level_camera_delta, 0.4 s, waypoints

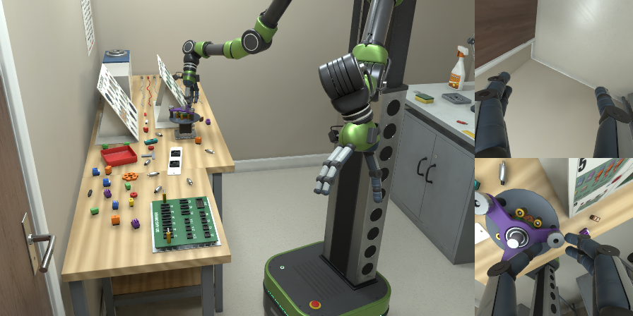R -208 705 2067, 4 100 6, 25 -7 97, 34, tips 0 -26 145, 12 25 147, -12 25 146. L 236 472 826, -15 88 -45, 87 34 35, 126, tips 0 75 145, 12 -74 147, -12 -74 147. Base. Camera 1654, 0 43 90, 100 -1 0

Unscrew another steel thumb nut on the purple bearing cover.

R488499503501582502499t500501500i500501499m500500501 L497501499500500500500 B500500501
